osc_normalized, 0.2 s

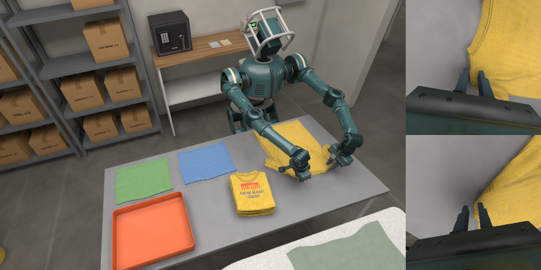R 615 -64 830, -14 26 -96, -99 -4 13, 22. L 602 126 829, -16 -13 -98, -99 -2 17, 22. Base. Camera 1193 -639 1818, -72 14 -68, 27 96 -9

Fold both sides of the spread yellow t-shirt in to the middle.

[0.050, 0.021, 0.000, 0.009, -0.061, -0.007, 0.61, 0.043, -0.016, 0.001, -0.050, -0.055, 0.000, 0.61, 0.000, 0.000, 0.000]
